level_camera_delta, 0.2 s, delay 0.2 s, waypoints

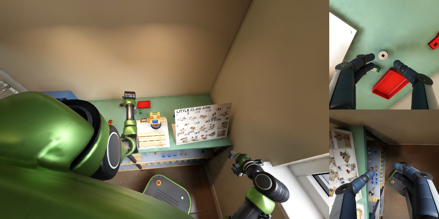R 385 673 138, 13 97 22, 21 19 -96, 41, tips 0 -30 145, 12 28 147, -12 29 147. L -290 791 614, 0 100 0, -57 0 82, 42, tips 0 30 146, 12 -29 146, -12 -29 147. Base. Camera 1655, 0 79 61, 100 0 0

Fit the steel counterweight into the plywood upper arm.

R501500499500500500499t500501500i500500500m500501500 L501518500500501500500i500500500m500500500 B500500500
